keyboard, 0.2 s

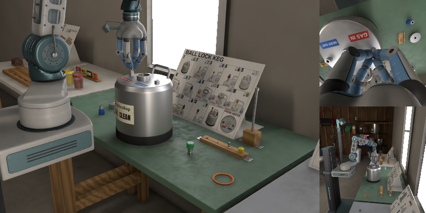R -103 292 1281, 0 100 0, 31 0 95, 6, tips 0 -12 157, 13 0 157, 0 13 157, -12 0 157. Base. Camera 554, 0 34 94, 100 -1 0

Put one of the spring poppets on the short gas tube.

> d1 f4 x1 thumb 0 -6 2 index 9 0 4 middle 0 11 5 ring -10 0 5
